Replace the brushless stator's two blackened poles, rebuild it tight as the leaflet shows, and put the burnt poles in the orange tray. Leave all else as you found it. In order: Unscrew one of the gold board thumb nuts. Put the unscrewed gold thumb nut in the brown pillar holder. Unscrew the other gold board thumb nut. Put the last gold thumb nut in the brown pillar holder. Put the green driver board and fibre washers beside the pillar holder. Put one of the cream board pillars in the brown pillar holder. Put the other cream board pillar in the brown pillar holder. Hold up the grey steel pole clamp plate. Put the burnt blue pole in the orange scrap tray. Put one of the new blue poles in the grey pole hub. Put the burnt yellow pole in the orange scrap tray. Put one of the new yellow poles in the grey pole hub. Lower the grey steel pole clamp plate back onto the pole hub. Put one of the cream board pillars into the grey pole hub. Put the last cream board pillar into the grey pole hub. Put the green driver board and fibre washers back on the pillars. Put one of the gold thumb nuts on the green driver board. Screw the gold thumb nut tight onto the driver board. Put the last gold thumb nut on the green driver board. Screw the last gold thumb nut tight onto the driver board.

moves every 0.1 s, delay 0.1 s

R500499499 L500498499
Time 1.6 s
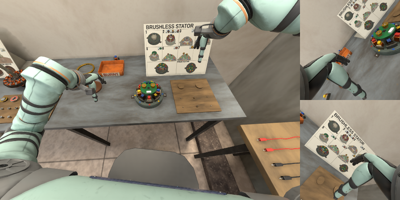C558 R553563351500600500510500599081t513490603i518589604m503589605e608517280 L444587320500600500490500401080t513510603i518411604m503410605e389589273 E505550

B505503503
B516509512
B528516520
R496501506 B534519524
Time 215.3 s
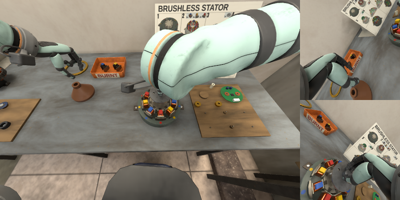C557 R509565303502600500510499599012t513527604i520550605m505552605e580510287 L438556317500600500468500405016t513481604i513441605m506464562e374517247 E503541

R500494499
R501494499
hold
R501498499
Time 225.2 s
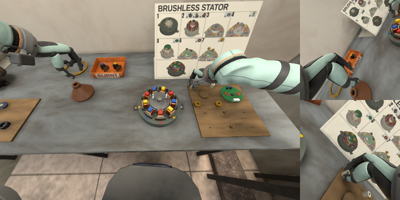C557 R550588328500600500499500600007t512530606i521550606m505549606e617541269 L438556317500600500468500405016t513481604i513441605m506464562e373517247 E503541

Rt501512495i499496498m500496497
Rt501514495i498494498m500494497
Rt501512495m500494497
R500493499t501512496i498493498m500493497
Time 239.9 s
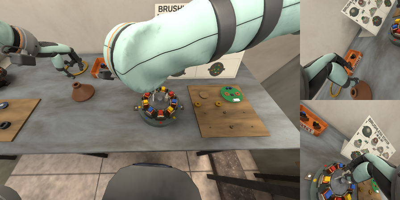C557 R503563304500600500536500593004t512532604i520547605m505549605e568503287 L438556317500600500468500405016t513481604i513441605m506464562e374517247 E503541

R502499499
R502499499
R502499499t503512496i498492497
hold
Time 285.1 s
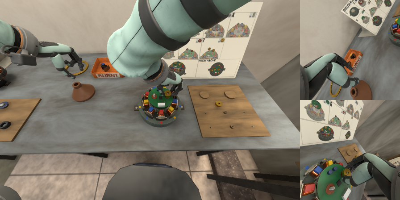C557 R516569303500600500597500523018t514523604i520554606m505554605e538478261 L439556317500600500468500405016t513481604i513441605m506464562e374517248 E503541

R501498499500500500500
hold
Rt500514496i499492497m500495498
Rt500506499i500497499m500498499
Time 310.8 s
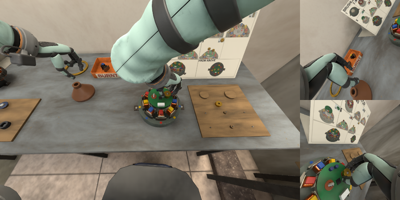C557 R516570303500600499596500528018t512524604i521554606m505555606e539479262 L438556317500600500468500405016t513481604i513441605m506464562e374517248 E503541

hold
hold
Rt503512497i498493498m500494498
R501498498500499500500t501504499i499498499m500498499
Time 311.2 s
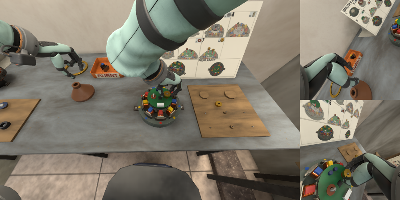C557 R515570303500600500597500523018t510523604i521553605m505554605e537479261 L438556317500600500468500405016t513481604i513441605m506464562e374517247 E503541

R501498498500497500500t500499500i500501500m500501500
R501499498500492500500t500499500i500501500m500501500
R501499498500476500500t500498500i500501500m500502500e523500510
R501498498500459500500t500498500i500502500m500502500
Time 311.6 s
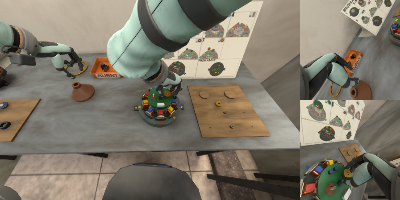C557 R516570303500600500594500534021t510522605i521555606m505556606e542478262 L438556317500600500468500405016t513481604i513441605m506464562e374517247 E503541

R502498499500452500500t500494500i500506500m500505500e544500511
R501499499500451500500t501496500i499506499
R500499499500451501500t502498500
R501499499500451501500i499501500m501501500
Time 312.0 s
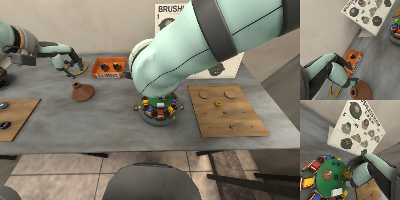C557 R515570303501600499547500588031t511517605i521561605m505560606e563479267 L438556317500600500467500405016t513481604i513441605m506464562e374517248 E503541

R501499499501451501500
R502499500501451501500
R502499500500451500500
R502499499500451500500
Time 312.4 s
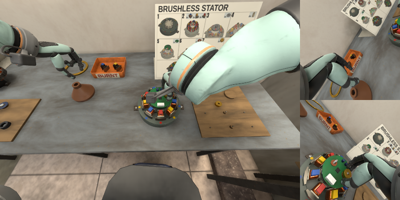C557 R515570303501600500474500596031t512518605i520561606m506561606e589492270 L438556317500600500467500405016t513481604i513441605m506464562e373517247 E503541

R502499499500452501500
R501499500499453501500
R501499501499452501500e522537508
R500499501500453501500
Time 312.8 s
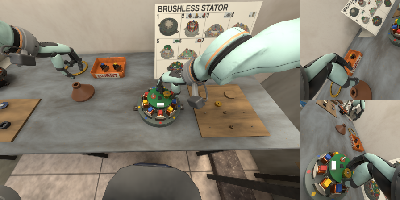C557 R515570303501600500416501554031t512518605i520561606m506561606e603505271 L438556317500600500468500405016t513481604i513441605m506464562e373517247 E503541

R501499500500470501500
R500499499499489501500
hold
hold
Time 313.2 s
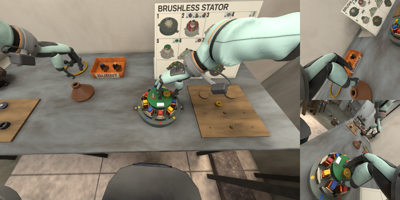C557 R515570303500600501402500520031t512518605i520561606m506561606e605512273 L438556317500600500468500405016t513481604i513441605m506464562e373517247 E503541

hold
hold
hold
hold
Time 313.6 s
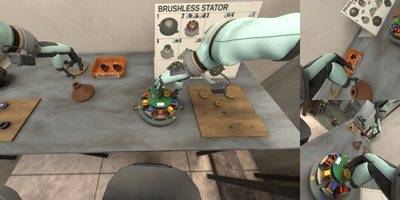C557 R515570303500600500402500520031t512518605i520561606m506561606e605512273 L438556317500600500468500405016t513481604i513441605m506464562e373517247 E503541

R500499499
hold
R501499499
hold
Rt500506500i500494500m500494500
hold
R500499499500501500500i500494500m500494500
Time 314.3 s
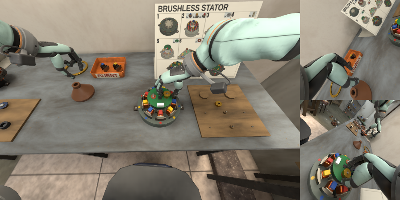C557 R515570303500600500402500520023t512521605i520557606m506557606e605512273 L438556317500600500468500405016t513481604i513441605m506464562e373517247 E503541

Rt500505500i500494500m500493499
R501498499500501500500t501504499i500497499m500497499
R501498499500502500500t502514496i499493498m499494497
R501499499500504500500t503522492i498489496m499490495
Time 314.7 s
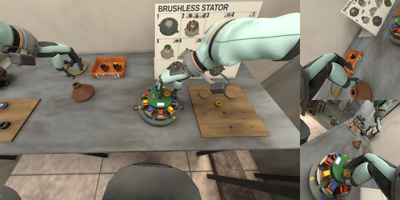C557 R515570303500600500402500522020t512522605i521555606m506555606e605512273 L438556317500600500468500405016t513481604i513441605m506464562e374517247 E503541

R501499499500506500500t503524491i498488496m499489495
R501498499500513500500t503524491i498487496m500488495
R500498499500523500500
R500498499501530500500m500487495
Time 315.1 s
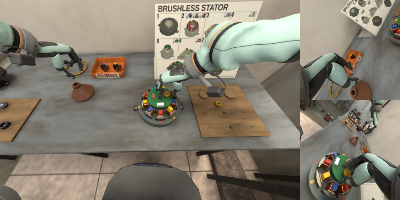C557 R515570303500600500409500542018t511524604i521554605m506554605e604507271 L438556317500600500468500405016t513481604i513441605m506464562e373517247 E503541

R501498499501532500500
R501498499500533500500
R501498499500534500500t507524491
R501498499500534500500
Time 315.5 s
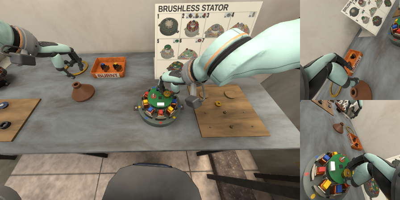C557 R516570304500600500435500576017t508525604i521554605m506554606e599500270 L438556317500600500468500405016t513481604i513441605m506464562e374517247 E503541

R500498498500533500500t511523491
R500498498500533500500
R500498498500533500500
R500498498500533500500t513523491i496487495
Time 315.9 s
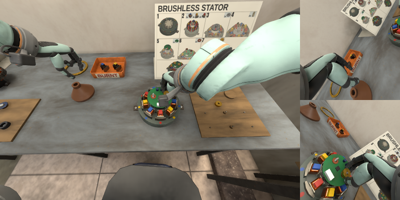C557 R516570303500600500486500599016t506525603i522554605m506553606e583489271 L438556317500600500468500405016t513481604i513441605m506464562e373517247 E503541

R499498498500533500500
R499498498500534500500t515523491m498488494
R498498498499534500500
R497498498499533500500t517523491i498486495m499493496
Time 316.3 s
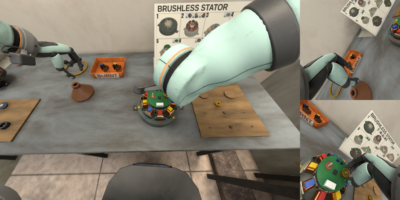C557 R516570303500600500535500594010t506527603i519553605m505547603e565481269 L438556317500600500468500405016t513481604i513441605m506464562e373517247 E503541

R495497499500533500500t509521493i499486496m500493498
R494497500500534499500
R494498501499534500500
R494498500499527501500t511516494i497486495m500494497
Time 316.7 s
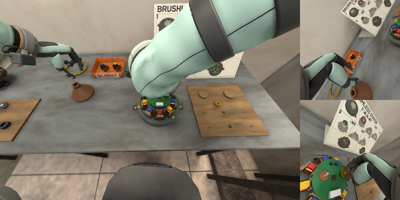C557 R516570304501600501572499569000t505537600i520551605m505545603e553478266 L438556317500600500468500405016t513481604i513441605m506464562e373517248 E503541

R494498500500513500500
Ri498487495m499491496
R494498500500501501500
Rt511513495
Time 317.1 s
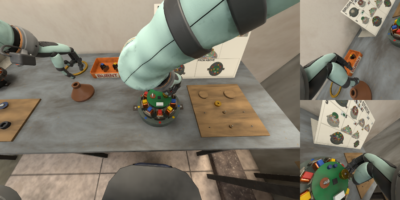C557 R516570304501600501583499555000t503538600i521549605m504546603e546478265 L438556317500600500468500405016t513481604i513441605m506464562e373517248 E503541

hold
R498499499500500500500i496487496
hold
Rm501491496
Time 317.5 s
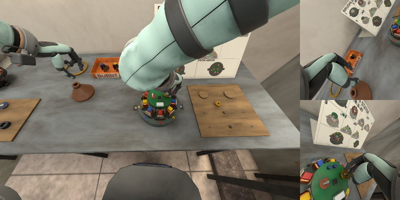C557 R517570304502600501583498555000t503538600i520549606m504545604e546478264 L438556317500600500468500405016t513481604i513441605m506464562e373517248 E503541

Rt512514495i497486495m501490496
R500499499500500500500m500490496
Rt511515494
Rt510516493i498487494m498490495
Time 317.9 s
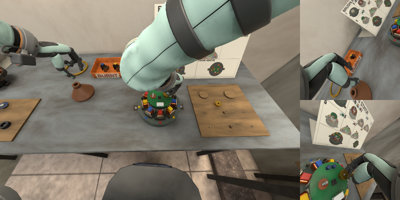C557 R518570304502600502583497555000t504538601i519547605m506545605e546478264 L438556317500600500468500405016t513481604i513441605m506464562e373517248 E503541

Ri498487495
hold
R496499499t510513495i498489496m498491495
R493499499498499502500t509501500i500499498m498498498
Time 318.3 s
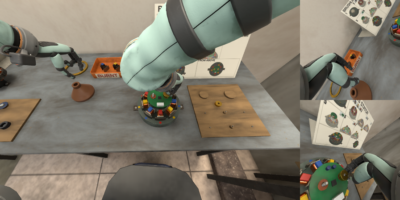C557 R518570304502600502583497555000t504539600i520546605m507545605e546478264 L438556317500600500468500405016t513481604i513441605m506464562e373517248 E503541

R491499498t509485503i501510499m498510500
R492498498499499502500t507478504i501513499m499514500
R493498499499498501500t508474505i501513500m499512500
R493499499499496501500t510470506i499508501
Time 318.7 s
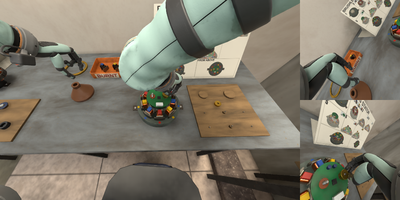C557 R516569304501600501582499557009t503536599i521558605m506557605e547478264 L438556317500600500468500405016t513481604i513441605m506464562e373517248 E503541

R494501499499486500500t513470505
R497504500499466500500t516475503i499500500
R501501499499451501500t506494501
R503498497499446501500t499506500e565518516
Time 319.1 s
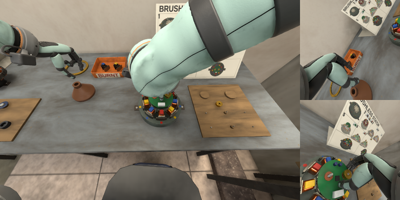C557 R516570304501600500548500588041t518507604i520561605m505560605e561479266 L438556317500600500468500405016t513481604i513441605m506464562e374517247 E503541

R502498497500445501500t495511500
R501499498500446501500t495509500
R501499499500456501500t498505500
R501499499500477501500
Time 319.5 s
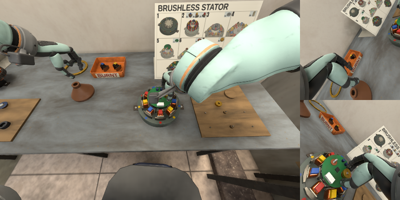C557 R515570303501600500474500596031t513517605i520560605m505560605e587491271 L438556317500600500467500405016t513481604i513441605m506464562e373517247 E503541

hold
hold
hold
hold
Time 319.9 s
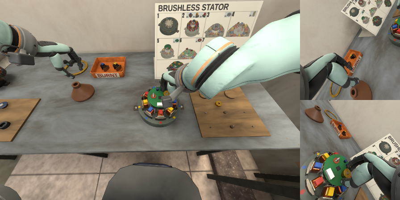C557 R515570303500600500468500595030t513518605i520560605m505560605e590493271 L438556317500600500468500405016t513481604i513441605m506464562e374517247 E503541

Rt500502500i500499500m500498500
R501498499500501500500t500505500i500496500m500496500
Rm500496500
R501499499500501500500t500505500i500496500m500496500
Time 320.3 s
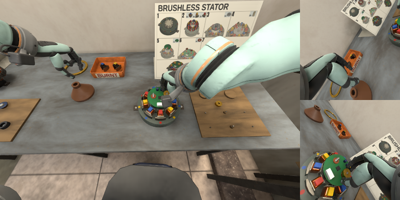C557 R515570303500600500469500595024t513521605i520558605m505557605e589492271 L438556317500600500468500405016t513481604i513441605m506464562e373517247 E503541

R501499499500502500500t500505500i500496500m500496500
R501499499500503500500t499500500i500496500m500496500
R501499499500505500500t500504499i500499500m500499500
R501499499500509500500t501514496i499495499m500495498
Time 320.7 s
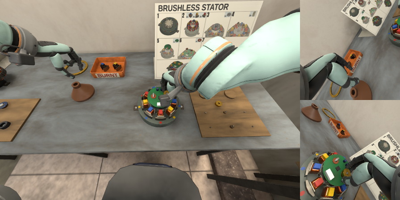C557 R516570303500600500474500597021t513521605i520555605m505555605e588492271 L438556317500600500468500405016t513481604i513441605m506464562e373517247 E503541

R501499499500515500500t502523492i498491497m499491496
R500499499500521500500t503525490i498489496m499490495
R500498499501523500500t504525491i498488496m499489495
R501498500501524500500t506524491
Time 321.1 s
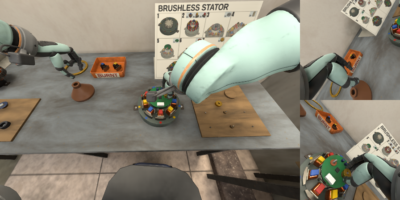C557 R515570303500600500502500600018t509524604i520555605m505555605e578486271 L438556317500600500468500405016t513481604i513441605m506464562e374517247 E503541

R502498499500524500500
R502498499500523500500t509524491
R500498499500517500500
R500498499500511499500
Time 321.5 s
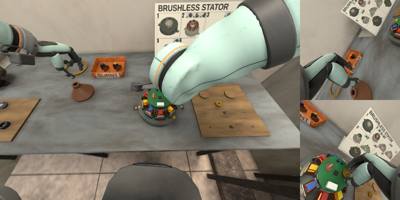C557 R516570303500600500532500595016t507525604i520554605m504553604e569482269 L438556317500600500468500405016t513481604i513441605m506464562e374517247 E503541

R500498499500509500500t512523491i498488496
R500498499500508500500
R501499499500500500500t514523491
hold
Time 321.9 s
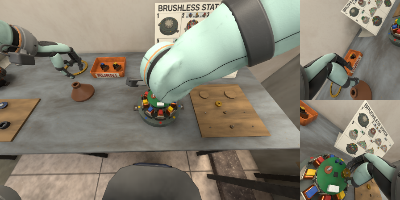C557 R516570303500600500541500591015t506526603i521554605m505553604e564480268 L438556317500600500468500405016t513481604i513441605m506464562e374517247 E503541

Rt515523491
hold
R500498499500500500500
Rt514522492m500492497
Rt507510498i498495499m500496499
R500499499500500500500t500499500i500501500m500501500
hold
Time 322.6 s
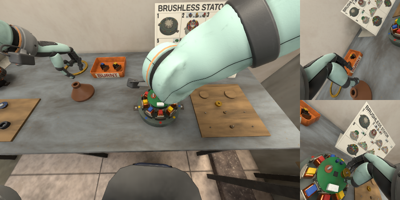C557 R516570303500600500539500592017t507525604i521555605m505553604e564481268 L438556317500600500468500405016t513481604i513441605m506464562e373517247 E503541

Rt501498500i500502500m500502500
R501498499t501498500i500502500m500502500
R501497499t501496500i500504500m500504500
R501491499t504491500i500507500m500508500
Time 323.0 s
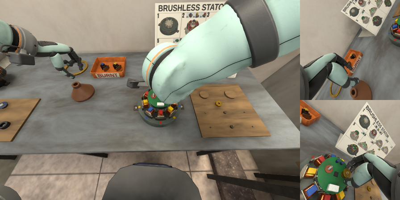C557 R516570303500600500539500592021t506523604i521557605m505555605e564480268 L438556317500600500468500405016t513481604i513441605m506464562e374517247 E503541

R501483499t505492500i499505500m500506500
R508482501500497500500t505495501m501504501e520501498
R517487505500493500500t503499501i499501500e537512505
R531496510500486500500e555523506
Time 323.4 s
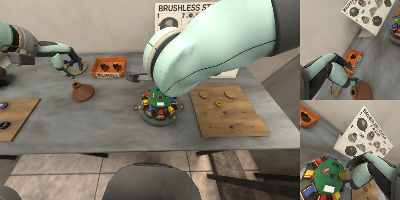C557 R518564304500600500536500593035t511514604i520562605m505562605e574481267 L438556317500600500468500405016t513481604i513441605m506464562e374517248 E503541

R543504513500478500500t501501500m500501500e571533500
R549509512500473500500e579540489
R550512507500469501500e577547476
R550515502500467500500
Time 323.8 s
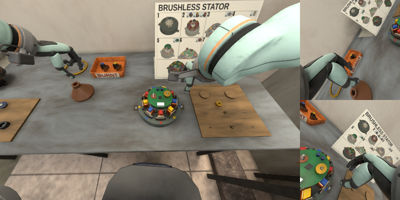C558 R536566309500600499502501600035t512515604i520563605m505563605e607498261 L438555317500600500467500405016t513481604i513441605m506464562e373517247 E503541

R551517499500467499500
R550519495500468500500
R549520492500469500500
R544521490501472500500
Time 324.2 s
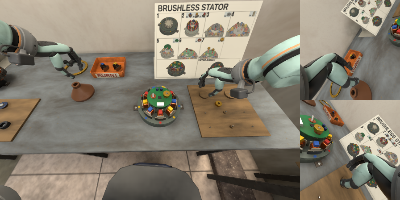C557 R558575308500600499454501589035t512516604i520563605m505563605e627515240 L438556317500600500467500405016t513481604i513441605m506464562e373517247 E503541

R537522489501477500500
R524519491501485499500
R511514495500492499500
R504508497
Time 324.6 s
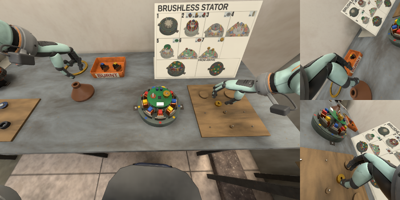C557 R571584304499600500430499572035t512516604i520563605m505563605e630520232 L438556317500600500468500405016t513481604i513441605m506464562e373517248 E503541

R501502499500499499500
hold
hold
hold
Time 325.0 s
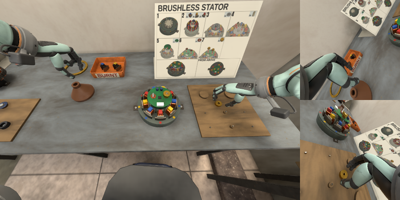C557 R572586304500600500429500570035t512516604i520563605m505563605e630520232 L438556317500600500468500405016t513481604i513441605m506464562e373517247 E503541

hold
R499499499
R498498498
hold
R500498499
hold
